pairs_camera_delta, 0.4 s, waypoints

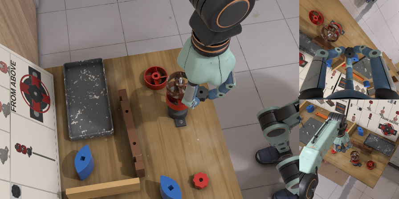R 95 -13 749, 1 51 86, 44 77 -46, 23, tips 0 -19 146, 18 10 146, -15 9 146. Base. Camera 1684, -1 -51 -86

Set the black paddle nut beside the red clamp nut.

position x=+15 y=+42 z=+16 rotation rx=-0.1 ry=+11.5 rz=+18.9 grip=-15 thumb thumb_x=+1 thumb_y=+13 thumb_z=-6 index index_x=-21 index_y=-12 index_z=-12 middle middle_x=+18 middle_y=-8 middle_z=-9
